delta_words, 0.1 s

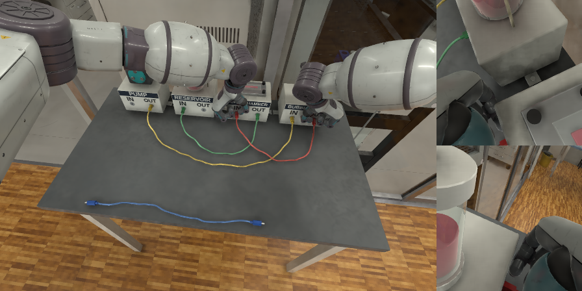R 359 590 547, -6 97 22, 99 9 -12, 12, tips 24 35 133, 26 81 136, 8 54 93. L 70 591 585, 50 86 7, 86 -50 -6, 13, tips 24 -35 134, 26 -81 136, 9 -55 92. Base. Head 7 53. Camera 628, 0 80 60, 100 0 0

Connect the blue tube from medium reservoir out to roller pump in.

R left 2 up 13 near 8 tipaway 0 open 1t500500500i500500500m500500500 L left 11 up 12 near 6 tipaway 0 close 1t500500500i500500500m500500500 B500500500
